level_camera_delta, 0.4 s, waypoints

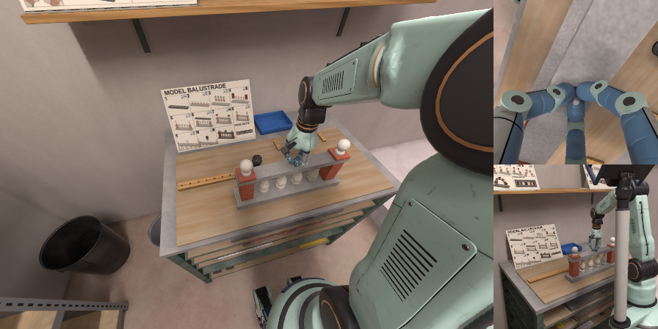R 171 457 399, 0 100 0, -25 0 97, 3, tips 0 -10 146, 9 5 147, -8 5 147. Base. Head -14 50. Camera 646, 0 77 64, 100 0 0

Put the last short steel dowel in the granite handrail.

R500500500500500500502t500498500i502501500m498501500 B500500500 E500500
